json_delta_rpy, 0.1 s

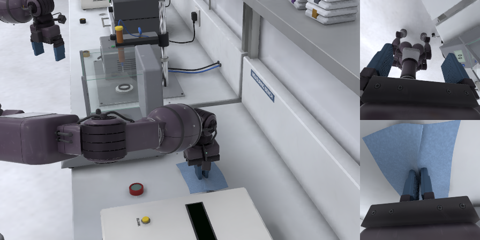R 556 -665 13, 0 0 -100, -75 66 0, 8. L 609 -17 248, 0 0 -100, 0 -100 0, 94. Camera -425 -1256 847, 72 49 -49, 55 -84 -3

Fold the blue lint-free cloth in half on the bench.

{"right": {"position": {"x": 0.3, "y": 0.1, "z": 0.5}, "grip": 0.06}}
